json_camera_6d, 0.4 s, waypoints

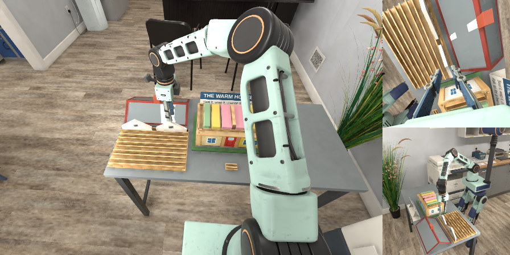R -94 -59 815, 0 63 78, 16 -77 62, 30. Base. Camera 729, 0 -63 -78
{"arm": {"position": [-0.094, -0.059, 0.815], "rotation": [-0.988, -0.120, 0.100, 0.156, -0.767, 0.622], "gripper": 0.030}, "base": [0.000, 0.000, 0.000]}

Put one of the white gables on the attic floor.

{"arm": {"position": [-0.097, -0.022, 0.861], "rotation": [-0.998, -0.048, 0.042, 0.064, -0.780, 0.622], "gripper": 0.030}, "base": [0.000, 0.000, 0.000]}
